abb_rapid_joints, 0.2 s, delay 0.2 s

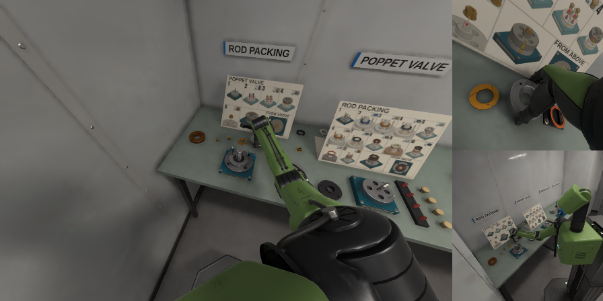R joints 30 29 71 -75 44, 597 -467 22, 0 0 -100, 61 -79 0, 91, tips 15 0 126, 21 107 124, 4 106 125, -13 103 123. Torso joints 732. Base. Head -26 49. Camera 121 -35 634, 59 -29 -75, -44 -90 0
MoveAbsJ [29.9,28.8,70.5,-75.0,43.7], vmax, fine, tool0;
g_MoveTo 91.5;
Set_thumb [15.0,0.2,126.1];
Set_index [21.3,107.2,123.6];
Set_middle [4.2,106.1,125.4];
Set_ring [-12.6,102.6,122.7];
Set_torso [731.6];
Set_base [0.0,0.0,0.0];
Set_head [-25.9,48.7];

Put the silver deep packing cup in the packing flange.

MoveAbsJ [30.1,28.9,71.2,-76.1,43.6], vmax, fine, tool0;
g_MoveTo 76.3;
Set_thumb [15.0,16.7,127.0];
Set_index [20.3,94.3,126.9];
Set_middle [4.1,100.6,125.6];
Set_ring [-12.5,102.1,122.8];
